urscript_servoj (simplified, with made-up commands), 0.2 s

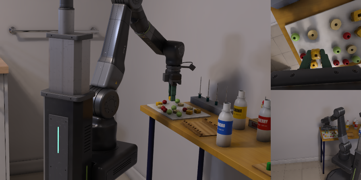R joints 11 27 94 0 58 42, 477 -145 870, 1 0 -100, -80 -60 0, 24. Torso joints 337. Base. Camera -1405 -838 1352, 88 41 -22, 43 -90 4
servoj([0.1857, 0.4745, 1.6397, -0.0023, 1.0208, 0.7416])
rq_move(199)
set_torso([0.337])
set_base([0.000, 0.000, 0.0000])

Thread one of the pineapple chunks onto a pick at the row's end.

servoj([0.1966, 0.4582, 1.5597, 0.0015, 1.1262, 0.6851])
rq_move(212)
